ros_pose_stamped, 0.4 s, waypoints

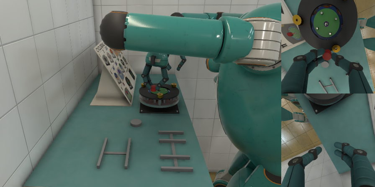R 406 -241 121, 0 0 -100, 100 5 0, 32, tips 0 -25 145, 12 23 146, -12 24 147. L 382 57 125, 8 0 -100, -100 2 -8, 14, tips 0 15 145, 12 -16 146, -12 -16 147. Base. Camera 41 829 452, 43 -81 -39, -89 -46 0
right_pose: {position: {x: 0.4059, y: -0.2415, z: 0.1209}, orientation: {x: -0.689, y: -0.724, z: 0.000, w: 0.002}}
right_gripper: {position: 0.0316}
right_thumb: {thumb_x: 0.0000, thumb_y: -0.0250, thumb_z: 0.1452}
right_index: {index_x: 0.0115, index_y: 0.0235, index_z: 0.1463}
right_middle: {middle_x: -0.0115, middle_y: 0.0239, middle_z: 0.1469}
left_pose: {position: {x: 0.3825, y: 0.0566, z: 0.1247}, orientation: {x: -0.699, y: 0.715, z: -0.027, w: 0.026}}
left_gripper: {position: 0.0140}
left_thumb: {thumb_x: 0.0000, thumb_y: 0.0153, thumb_z: 0.1454}
left_index: {index_x: 0.0115, index_y: -0.0160, index_z: 0.1462}
left_middle: {middle_x: -0.0115, middle_y: -0.0155, middle_z: 0.1465}
base: {forward: 0.0000, left: 0.0000, turn_left: 0.000}

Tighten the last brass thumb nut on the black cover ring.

right_pose: {position: {x: 0.4057, y: -0.2415, z: 0.1202}, orientation: {x: -0.690, y: -0.724, z: -0.001, w: 0.002}}
right_gripper: {position: 0.0315}
right_thumb: {thumb_x: 0.0000, thumb_y: -0.0244, thumb_z: 0.1449}
right_index: {index_x: 0.0115, index_y: 0.0238, index_z: 0.1464}
right_middle: {middle_x: -0.0115, middle_y: 0.0238, middle_z: 0.1470}
left_pose: {position: {x: 0.3893, y: -0.0200, z: 0.1189}, orientation: {x: -0.702, y: 0.711, z: -0.027, w: 0.027}}
left_gripper: {position: 0.0000}
left_thumb: {thumb_x: 0.0000, thumb_y: 0.0036, thumb_z: 0.1406}
left_index: {index_x: 0.0115, index_y: -0.0077, index_z: 0.1431}
left_middle: {middle_x: -0.0115, middle_y: -0.0074, middle_z: 0.1435}
base: {forward: 0.0000, left: -0.0001, turn_left: 0.000}
